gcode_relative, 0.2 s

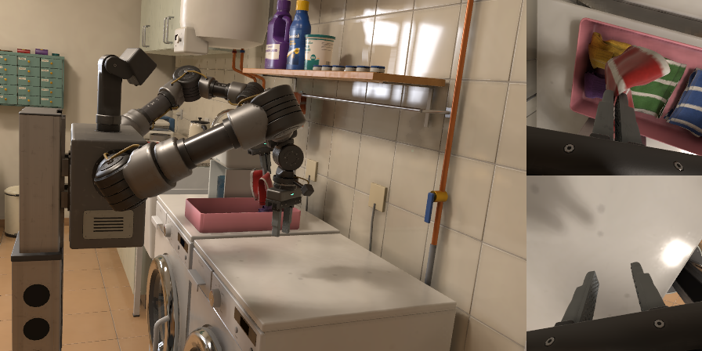R 505 -168 973, 0 0 -100, -82 -58 0, 41. L 627 291 1052, 22 1 -98, -97 -5 -22, 4. Base. Camera -46 -1429 1375, 35 92 -18, 94 -34 8

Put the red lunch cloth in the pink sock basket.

T2 G91 G1 X10.4 Y15.9 Z-2.5 A-0.1 B1.5 C-1.7 S5.5
